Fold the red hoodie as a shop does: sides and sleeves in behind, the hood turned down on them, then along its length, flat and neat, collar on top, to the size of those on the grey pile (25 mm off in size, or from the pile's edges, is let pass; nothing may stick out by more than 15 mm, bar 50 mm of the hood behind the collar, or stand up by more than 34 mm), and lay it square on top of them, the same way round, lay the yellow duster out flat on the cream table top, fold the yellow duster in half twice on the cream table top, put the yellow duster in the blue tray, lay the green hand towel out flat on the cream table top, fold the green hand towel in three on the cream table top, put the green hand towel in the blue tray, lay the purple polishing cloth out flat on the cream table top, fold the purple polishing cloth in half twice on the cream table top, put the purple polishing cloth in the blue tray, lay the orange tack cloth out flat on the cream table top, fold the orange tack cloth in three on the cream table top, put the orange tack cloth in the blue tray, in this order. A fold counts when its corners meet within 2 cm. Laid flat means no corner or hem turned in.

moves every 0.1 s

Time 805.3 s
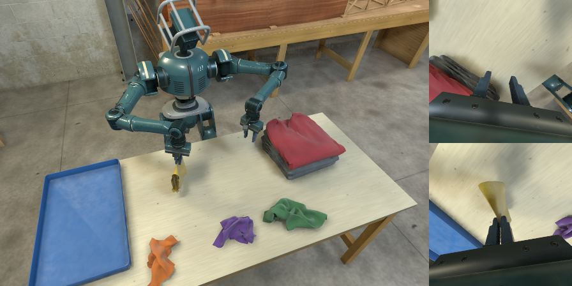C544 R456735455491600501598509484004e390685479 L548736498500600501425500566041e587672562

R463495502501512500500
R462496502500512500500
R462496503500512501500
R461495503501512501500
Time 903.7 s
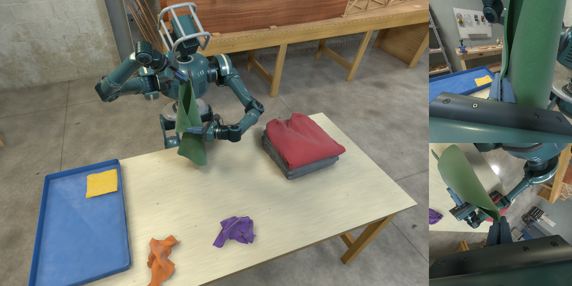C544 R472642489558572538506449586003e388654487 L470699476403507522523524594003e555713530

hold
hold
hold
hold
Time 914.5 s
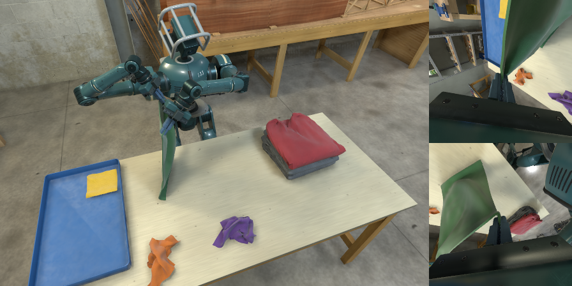C544 R443681504547588501525485596003e353671503 L449680448442570458575566507003e533665520

R522508503498496503500 L522509502502502499500
R522508503498496503500e519488486 L523509502502501500500
R522510503498496503500 L522511503502501500500
R522513503498496503500 L522514503503501499500
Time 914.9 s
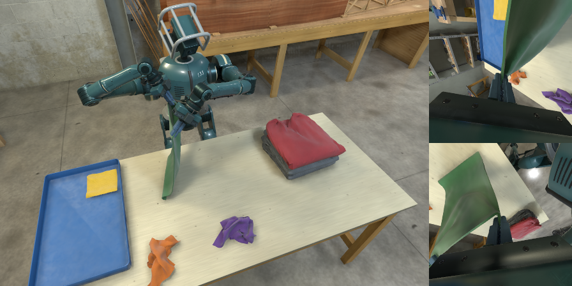C544 R453685505543590501520489597003e362666496 L459685449442571461575566507003e541668521

R522515502498496502500 L522516502503502499500
R521515502498496502500 L522516502503502500500
R522515503498496503500 L522516502502502500500
R522516503498496503500 L522515502502502499500
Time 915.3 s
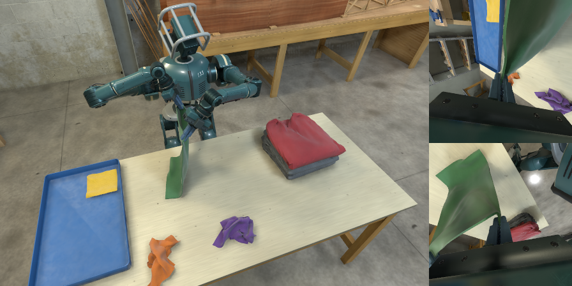C544 R463692506539592501514493599003e372664490 L469692450441573466575565508003e549674523

R522516503498496503500e524494489 L523516502503501498500
R522517502498495503500 L523518502504501498500
R523518502498495503500 L523519502504501498500
R523519502498496504500 L523519501504501498500
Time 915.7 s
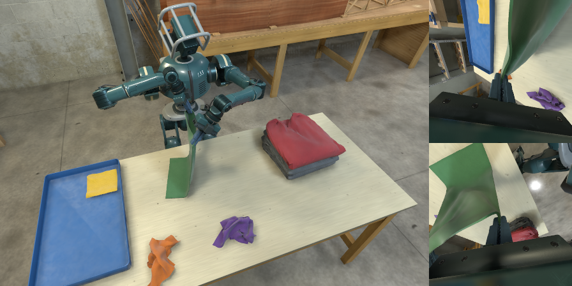C544 R473700507534594501508496600003e384663485 L479700451442576471577563510003e554678525

R523518502498496504500 L522518502503501498500
R521516502499496503500 L521517503503500498500
R513509501 L512510503502500499500
R503503500499499500500 L503503501
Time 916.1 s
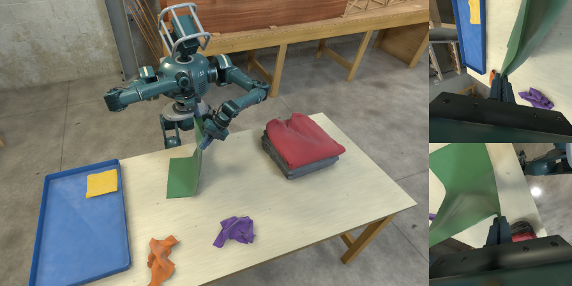C544 R481706508529596501503498600003e396663481 L487706452443578474578561512003e558681527

R499500500
hold
hold
R500499500
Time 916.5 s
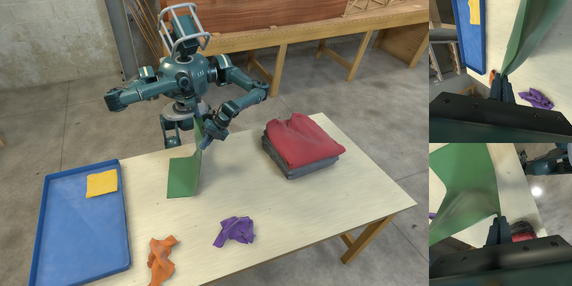C544 R482706508529596500502499600003e396663481 L487706453443578474578561512003e558681527

hold
hold
hold
hold
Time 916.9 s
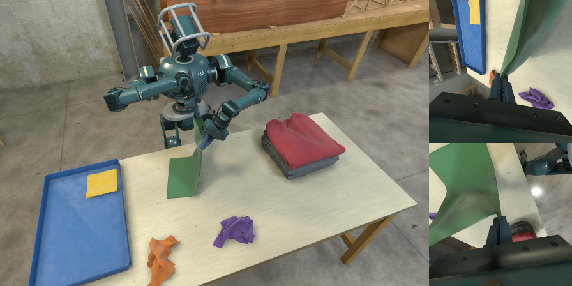C544 R482706508529596500502499600003e396663482 L487706453443578474578561512003e558681527

hold
hold
hold
hold
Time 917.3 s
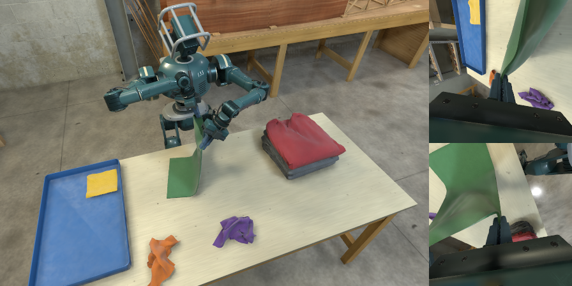C544 R482706508529596500502499600003e396663482 L487706453443578474578561512003e558681527

hold
hold
hold
hold
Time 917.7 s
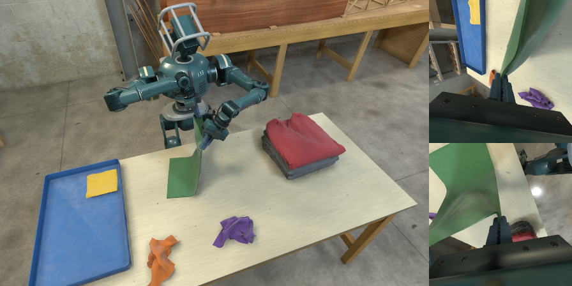C544 R482706508529596500502499600003e396663482 L487706453443578474578561512003e558681527

hold
hold
R508510500500499501500 L509510500503501499500
R517520500500498501500e519503496 L518519501505501498500
R520523500499498501500 L521523500506500499500
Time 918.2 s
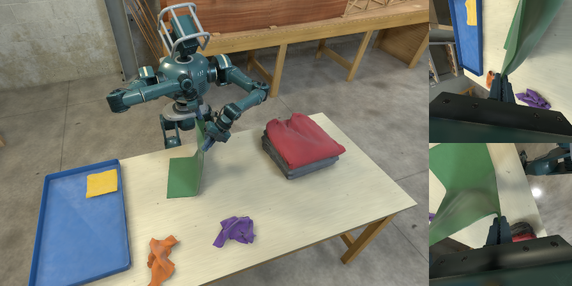C544 R485710508528596501501499600003e400664481 L491710453444580478579559514003e559683528

R519522500499498501500 L521523501506500499500
R519521499499498501500 L519522501506501498500
R520522499500498501500 L520522500506500498500
R520522500499498501500 L521522500506500498500
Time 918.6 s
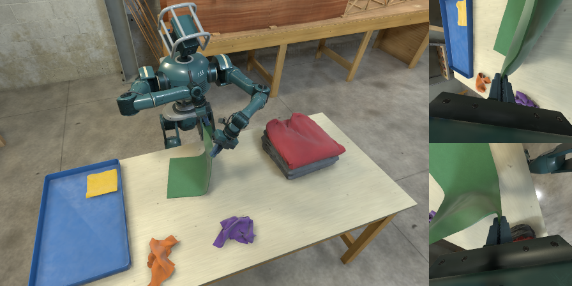C544 R494720508526596501498500600003e410668479 L500720453445582486580557519003e560687528

R520522501499498501500 L523522500506500498500
R520522501499498501500 L521522500506500498500
R519522500499498501500 L520522500506500498500
R519522501500498501500 L518522501504500498500
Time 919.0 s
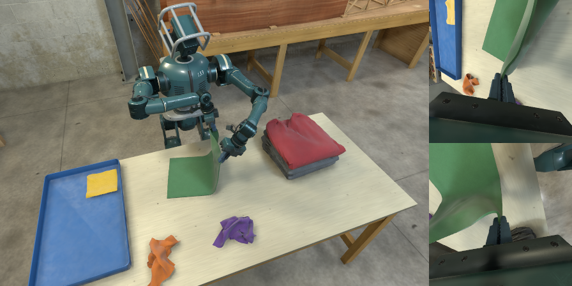C544 R503730508524597500495501600003e421672479 L509730453447585493582553524003e560691528

R519522502500499501500 L517523501502498498500
R518522503 L518523502501497498500
R518521502499499501500 L519522502501498498500
R518522502 L519522502502498498500
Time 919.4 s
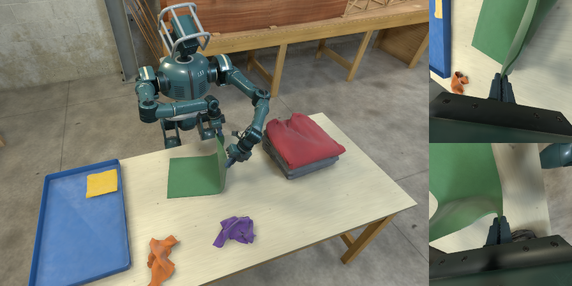C544 R511740510522597500494501600003e430677480 L517740454450586494582550527003e562695530

R518522502500499500500 L519522502502497498500
R517522502500499500500e520509506 L518522502502497498500
R517521502499499501500 L518522501501498498500
R517521502 L518522502501498498500
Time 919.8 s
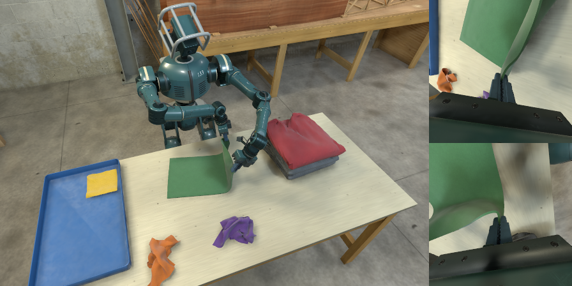C544 R518749510521598500493501600003e439682483 L524749455452587495582547531003e564699532

R518521502500499500500 L518523503502497498500
R518522501500499500500 L518522502502497498500
R518523501 L518523501501497499500
R518524501 L519525501501497499500
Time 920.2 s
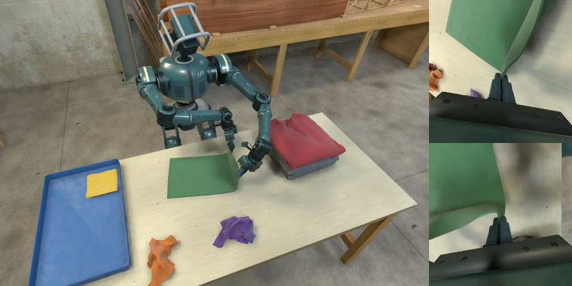C544 R527760511520598500492501600003e447689486 L533760456454589495582545536003e564703533

R518523502 L520525501502497498500
R519524502 L519525502502498498500
R518523502 L517523502501498498500
R511514501 L510514501
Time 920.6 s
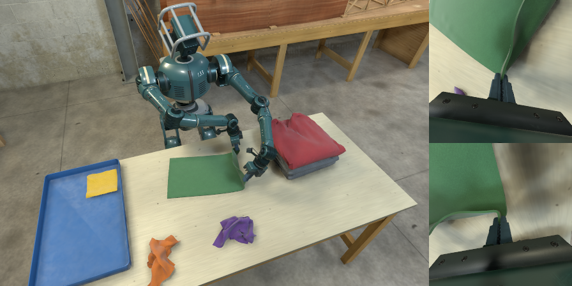C544 R535771512520598500492501600003e455696492 L542771457456590495582542540003e562707533

hold
hold
hold
hold
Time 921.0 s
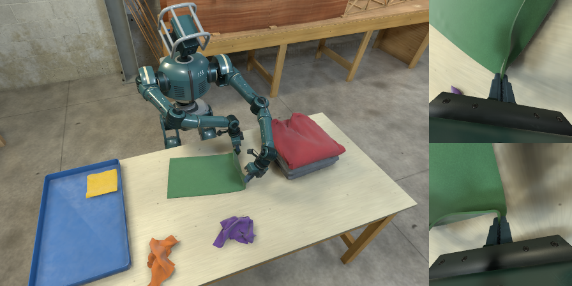C544 R536772512521598500492501600003e455697493 L542772457457590495582542540003e562708533

L501500500501499500500
hold
L499500500500500500500
hold
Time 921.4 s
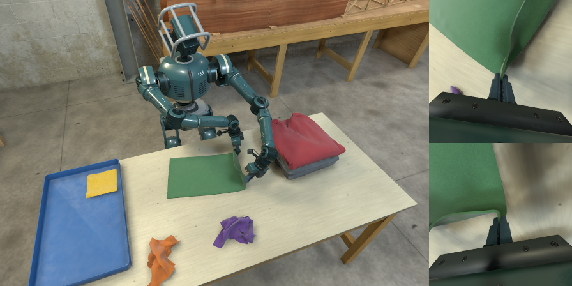C544 R536772512521598500492501600003e455697492 L542772457457590495581541541003e562707533

hold
R500501500 L501501500
R503505501500501500500 L504505501501499502500
R506511502500502499500 L507510501501497503500
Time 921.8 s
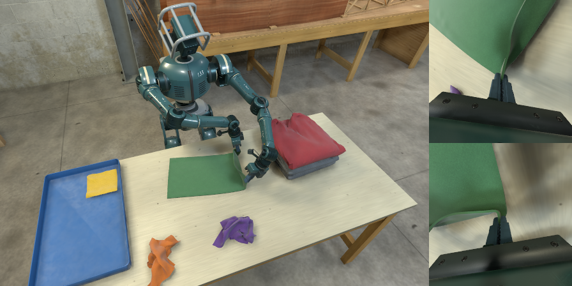C544 R536773512521598500493501600003e456698493 L543773457456589495581542541003e561708532

R508513503501503499500 L509512500501497503500
R508512504501503499500 L509512500501497503500
R507512503500503499500 L508512500501496503500
R506512503500503499500 L508511500501497503500
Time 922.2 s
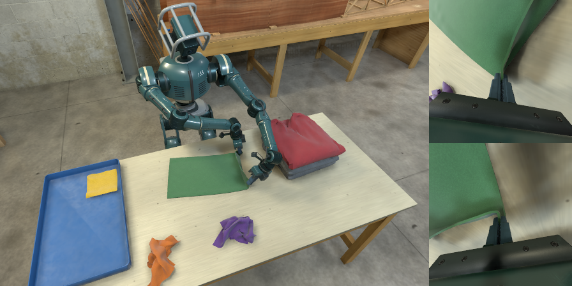C544 R540778514522598500497501600003e459702496 L547779457451587494576546546003e558711531

R504507502 L506507500501498501500
hold
hold
L500500499500500500500
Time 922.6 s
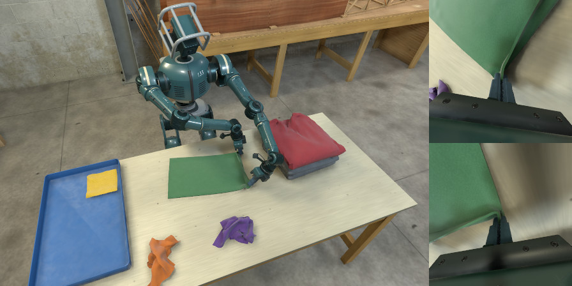C544 R541780514523597500499501600003e459703497 L548780457450587494575546547003e555712529

hold
hold
hold
R500500501501500500521 L501500500500500500519
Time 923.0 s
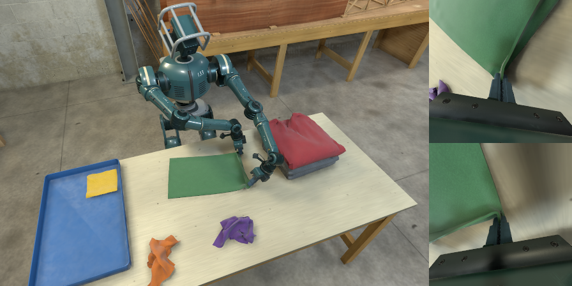C544 R541780514523597500499501600003e459703497 L548780457450587495575546547003e554712529

R500500502 L502499500500500499500
R500500502 L502499500499500498500
R500500502 L503499501
R500500502500500501500 L502499502500500499500
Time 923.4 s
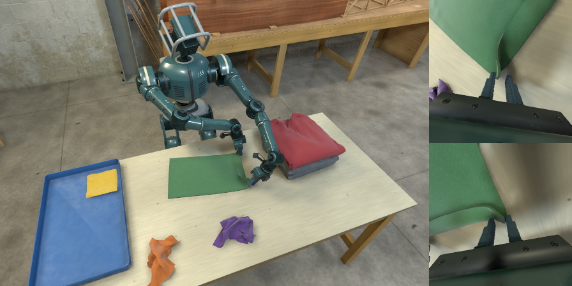C544 R541780515523597501499500600024e459703497 L549780457452587494576545547022e556711530

R500498502500500501506 L503499501500500498503
R500492501500501500500 L507499501501499496500
R501485500500502500500 L512500501502498495500
R501483500 L513500501502497495500
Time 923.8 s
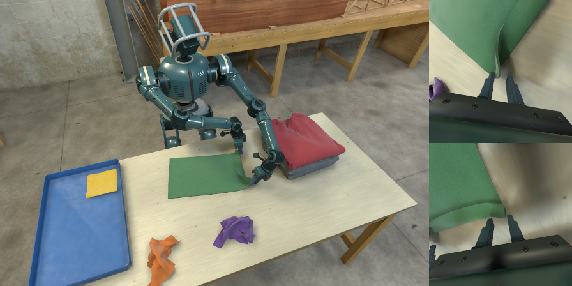C544 R541778516522598500500500600030e460701497 L552780458456590494577541548025e558710531

R500483500500501500500 L512500501502497494500
R500484500501502500500 L512500501502497494500
R498483499501502500510 L511497500501497494510
R489481498501504502500 L506488501502497493500
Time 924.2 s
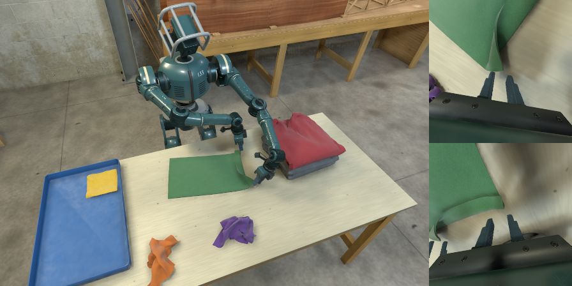C544 R541769516522598500502499600032e459696495 L558779458465594495578532554028e560709531

R481478498501506503500 L500479503502496493500
R476477498501507504500 L497475504502496493500
R476476498501508504500 L497475505502496493500e515479507
R477476499502507504500 L497476505502496493500
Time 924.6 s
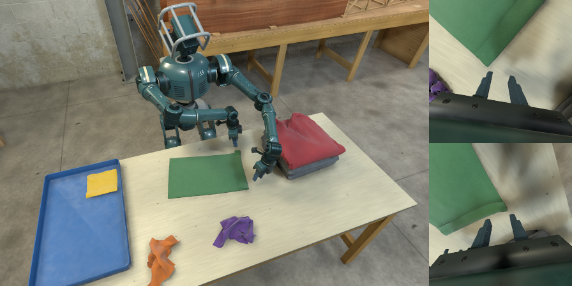C544 R531759515517599500513498599040e453689490 L557769460476597496578521559035e567701535

R477477498502507504500 L497476505502495493505
R472482496502510503500 L496480505502495495500
R467488494501513503500 L494484505501496496500
R465492492501513502500 L493487505501496497500
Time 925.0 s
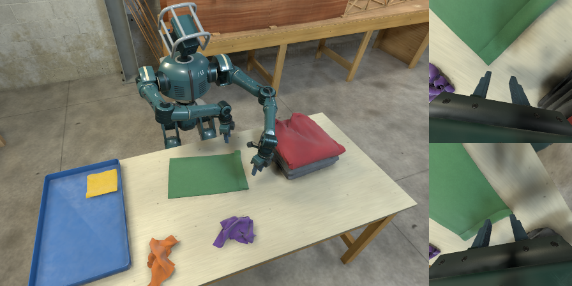C544 R519751513512599500528497596040e443683485 L555760462485599497575513565040e571694537

R466492491502513502500 L494488506501496498500
R465491490502514502500 L494488507501496497500
R465491490502513502500 L494486506501496497500
R465491491502513503500 L494486506501495497500
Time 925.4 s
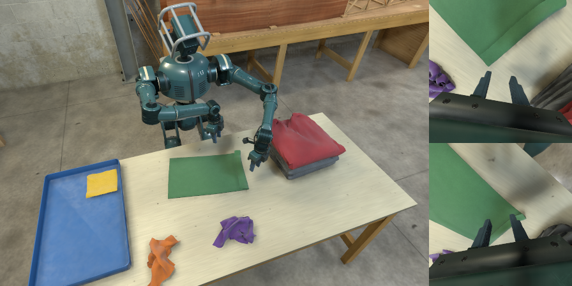C544 R503747508510599500547495588040e429679480 L552755465490599498571509570040e573691539

R465491491501514503500 L494486505501495497500
R465491492501513502500 L494487506501496497500
R468491493501512502500 L494487506501496497500
R480495496501508502500 L496492504
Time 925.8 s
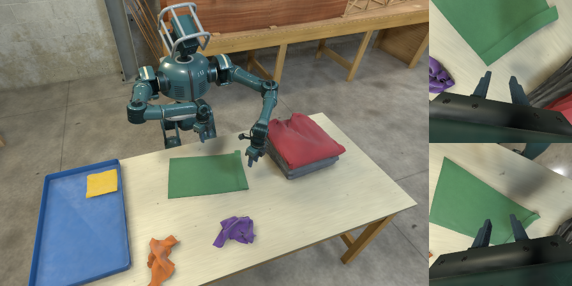C544 R488743505507600500564495576040e415676477 L549748467495600498566505575040e574687540

R494499499 L499498501
hold
hold
R494501497500502500500 L498501502500493500500
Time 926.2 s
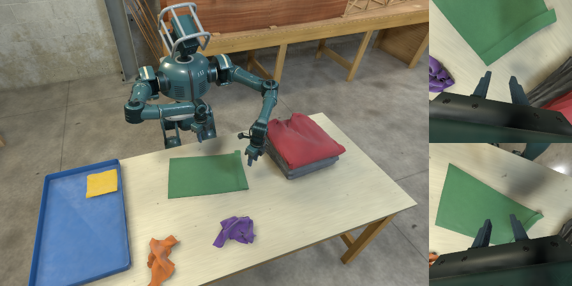C544 R487742504506600500566496575040e414676477 L549748468495600499566504575040e574687540

R488502495500505501500 L497503503500485499500
R486503495500506501500 L498504503501483499500
R486503495500505501500 L498503503501483499500
R486503494500505501500 L497503504500483499500
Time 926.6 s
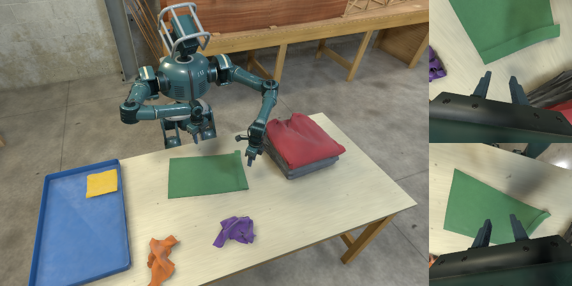C544 R481743502505600500572497570040e408676477 L548749469497600499546503589040e574687540

R486503494500506501500e486497501 L497503504500483499500
R485502494501506501500 L497503504500484499500
R485501494501505501500 L497503504500484498500
R486502494500505501500 L498503503501483498500
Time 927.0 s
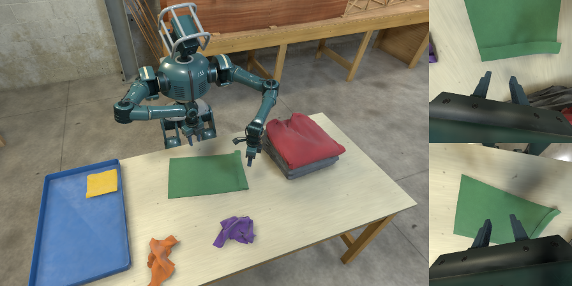C544 R474744499504600500577497563040e402676478 L547751471499600498521502598040e575687541

R486502494500506502500 L498504503501483499500e499498499
R486502494500506502500 L497504504500483499500
R486502494500505501500 L497503505500484499500
R486502494500505501500 L497503505501484499500
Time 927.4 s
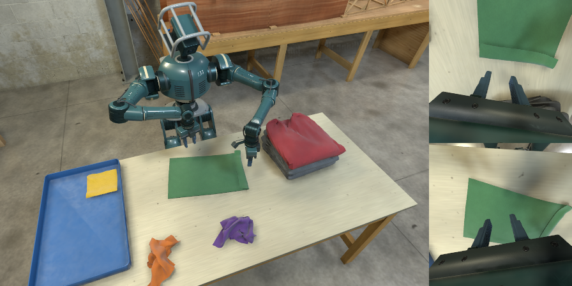C544 R469745497502600500582499557040e396676478 L546752472501600499498501600040e575686541

R486502494500505501500 L497503504501483499500
R486502494500505501500 L497503504500483499500
R487502494500506501500 L497503504500483499500
R488502495500506501500 L496505504500483499500
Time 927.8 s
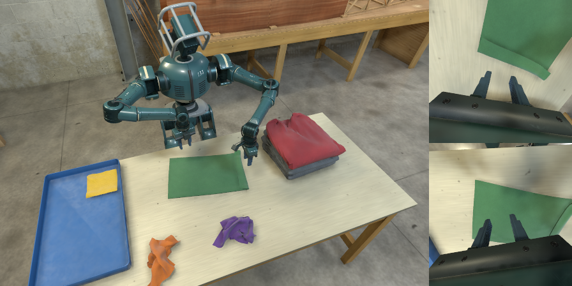C544 R462746494500600500587500549040e390677479 L544754474503600500469501595040e575687541

R489503495500505501500 L495507504500483499500
R490503495500505500500 L494507504499483500500
R490502496500505500500 L494507505499483500500
R490502496500505500500 L495507505499483499500e500500499
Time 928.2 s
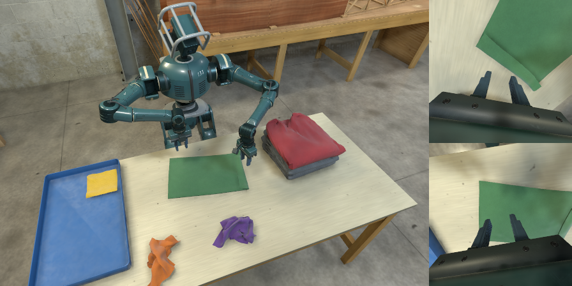C544 R457747492500600500591500542040e384677481 L542757476504600500445502584040e575688541

R490502495500505500500 L495507504499483499500
R490501495500505500500 L494507504499483500500
R490502495500505500500 L495508505500483500500
R490503495500505500500 L495508505500483500500
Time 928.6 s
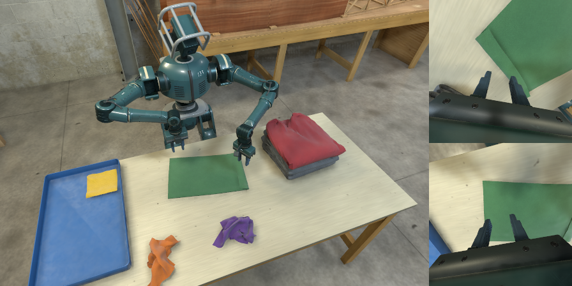C544 R453748489500600500594500535040e379678483 L540760478505600500425503566040e575689541

R490503495500505500500 L494508505499482500500
R489503495500505500500 L494508505499482499500
R490503496500504500500 L495507504499483499500
R490503496500505500500 L494507505499483500500
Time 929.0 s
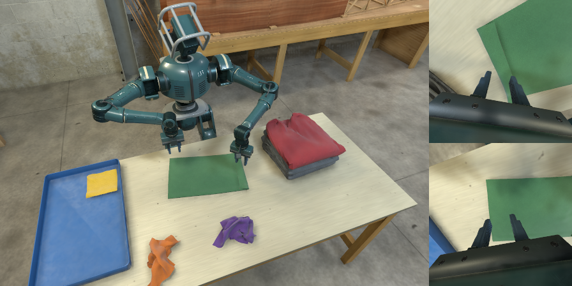C544 R448749487500600500596500528040e375680485 L537763480506600500410505543040e574690541

R490502496500505500500 L495507506499483500500
R490502496500505500500 L496507505499482500500e499500499
R490503496500505501500 L495507503500483499500
R490503495500505501500 L494507504500483499500
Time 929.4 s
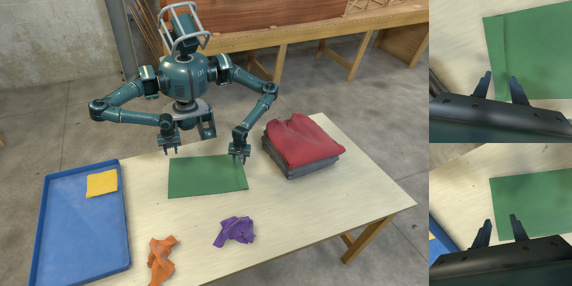C544 R444750485500600500598500520040e370680487 L535766482506600501402506518040e574691540

R489504495500505500500 L495509504499483500500
R487504493500504500500 L497513503499486500500
R486505491500502500500 L499518501499489500500
R486505490500502500500 L501519500499491500500
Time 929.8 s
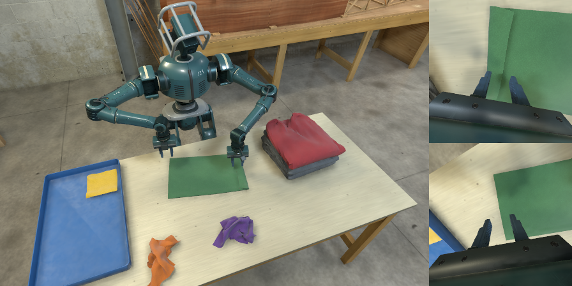C544 R438752482500600500599500514040e365681490 L534772483506600501400506496040e573694540

R487505491500502500500 L500520500500492500500
R492503494 L500521500
L500520500500499500500
L500512500
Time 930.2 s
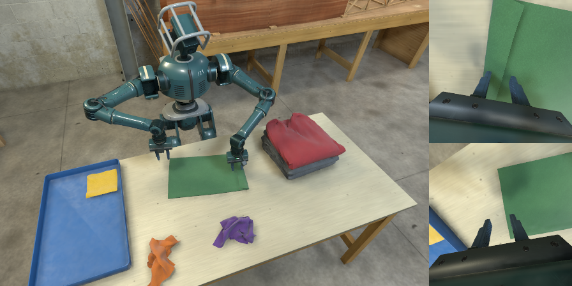C544 R435754479500600500599500513040e363682492 L534781483506600501401506488040e572699539

hold
hold
hold
L501501500
hold
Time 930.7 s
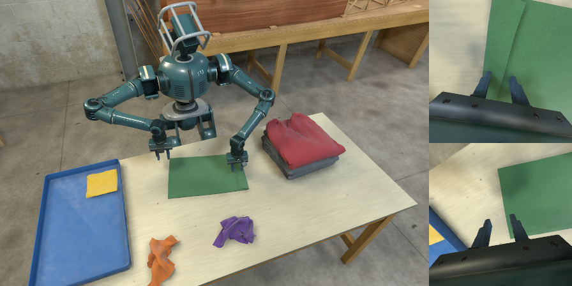C544 R435754479500600500599500513040e363682492 L534782483506600501401506488040e571700539

L500502500
L500502500
L500502500
L500502500
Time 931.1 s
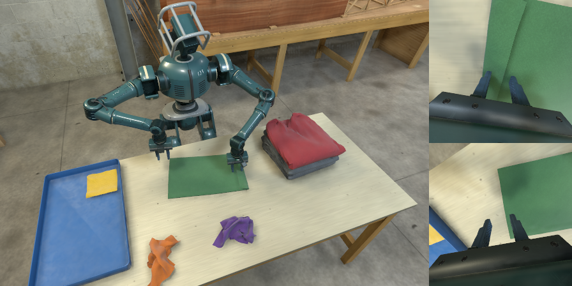C544 R435754479500600500599500513040e363682492 L534783483506600501401506488040e571700539

L500502500
L500502500
hold
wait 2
L500502500500500502500
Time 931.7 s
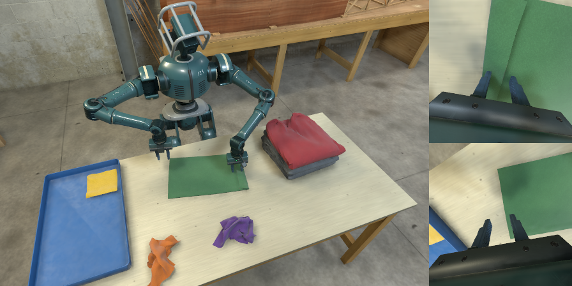C544 R435754479500600500599500513040e363682492 L534783483506600501401506488040e571700539

L501502500500500502493
L502501500
L503502500500500499490
L503502500
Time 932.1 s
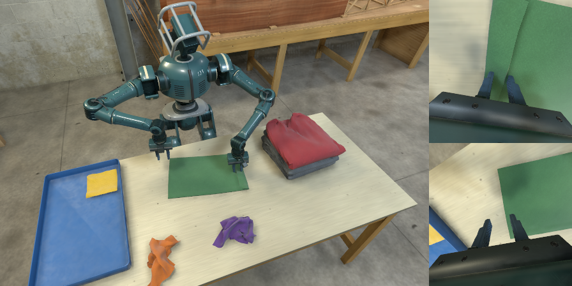C544 R435754479500600500599500513040e363682492 L534783483505600501401505488030e572700540

L503501501500500499493
L504502501
L503502501500500500496
L504501501500500499500
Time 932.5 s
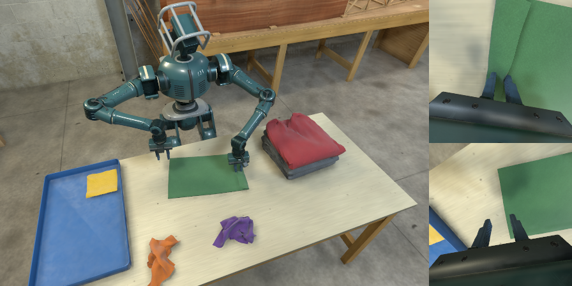C544 R435754479500600500599500513040e363682492 L535783483506600501401506489020e572700540

L504502501500500499493
L504502501
L504502501501500499495
L504502501
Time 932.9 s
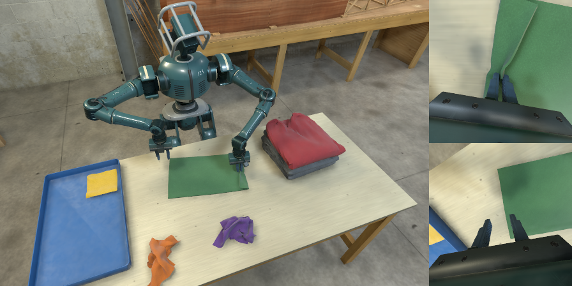C544 R435754479500600500599500513040e363682492 L537783483507600501401508489009e572700540

L503501500500500499497
L504501500500499499500
L503502501
L503502501500500499500
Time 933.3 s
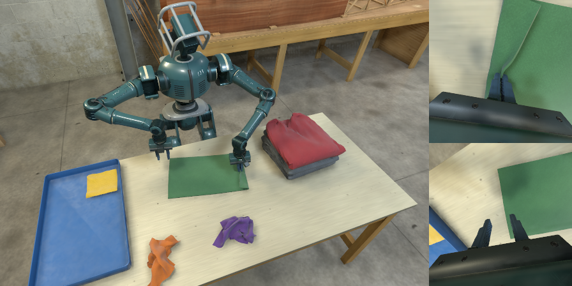C544 R435754479500600500599500513040e363682492 L538783484509600501401509488004e573700540

hold
L501501500
L501501500
hold
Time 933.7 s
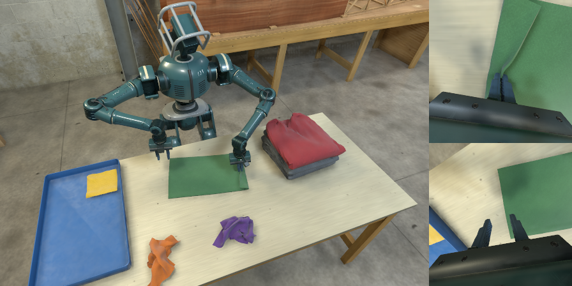C544 R435754479500600500599500513040e363682492 L538783484509600501401509489004e573700540

hold
L501502500
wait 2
L503492501500500502500
L506483501500500505500
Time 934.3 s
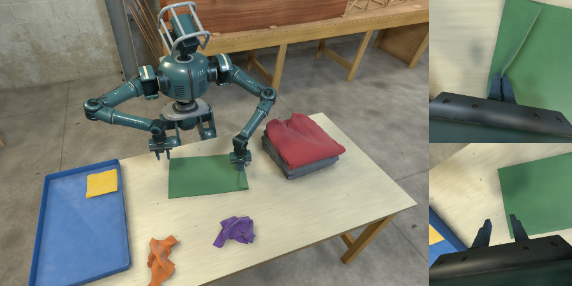C544 R435754479500600500599500513040e363682492 L539781484507600501401507489004e573699541

L507479500499499506500
L506478500499499506500
L507479500500500507500
L509480501500500508500
